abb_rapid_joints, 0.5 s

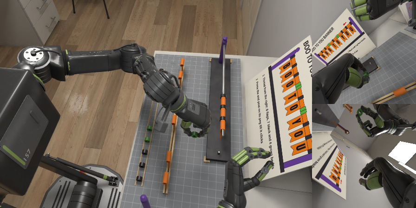R joints 71 9 -45 35 -31 54 5, 734 7 238, 83 55 12, -56 79 27, 6, tips 15 36 124, 21 58 125, 4 58 125, -13 58 122, -28 60 109. L joints 73 28 -55 99 44 -98 53, 562 117 137, -1 0 -100, -100 -1 1, 7, tips 15 -30 124, 16 -59 125, 6 -45 63, -10 -42 56, -22 -42 51. Torso joints 379. Base. Camera 561 -283 844, -16 57 -81, 98 17 -7
T_ROB_R: MoveAbsJ [71.1,8.7,-44.6,35.0,-31.5,54.0,5.0], vmax, fine, tool0;
T_ROB_R: g_MoveTo 6.2;
T_ROB_R: Set_thumb [15.2,36.4,124.5];
T_ROB_R: Set_index [21.0,57.5,125.2];
T_ROB_R: Set_middle [4.0,57.7,124.8];
T_ROB_R: Set_ring [-12.5,58.3,122.0];
T_ROB_R: Set_little [-27.5,60.3,109.3];
T_ROB_L: MoveAbsJ [72.6,28.0,-55.1,98.6,44.5,-97.7,52.6], vmax, fine, tool0;
T_ROB_L: g_MoveTo 6.6;
T_ROB_L: Set_thumb [15.3,-30.4,124.3];
T_ROB_L: Set_index [15.9,-58.8,125.3];
T_ROB_L: Set_middle [6.4,-45.2,63.1];
T_ROB_L: Set_ring [-9.7,-42.4,55.8];
T_ROB_L: Set_little [-21.8,-41.5,51.1];
Set_torso [379.5];
Set_base [0.0,0.0,0.0];

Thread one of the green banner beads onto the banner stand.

T_ROB_R: MoveAbsJ [71.0,8.8,-44.6,35.2,-31.5,54.0,5.1], vmax, fine, tool0;
T_ROB_R: g_MoveTo 6.5;
T_ROB_R: Set_index [21.0,57.0,125.7];
T_ROB_R: Set_middle [4.1,57.8,124.8];
T_ROB_R: Set_ring [-12.5,58.2,122.0];
T_ROB_L: MoveAbsJ [76.6,19.1,-56.4,77.4,41.8,-88.8,44.4], vmax, fine, tool0;
T_ROB_L: g_MoveTo 0.0;
T_ROB_L: Set_thumb [16.8,-42.2,120.8];
T_ROB_L: Set_index [16.9,-48.8,122.3];
T_ROB_L: Set_middle [6.3,-45.3,63.1];
T_ROB_L: Set_ring [-10.7,-43.4,55.8];
T_ROB_L: Set_little [-21.4,-41.5,51.0];
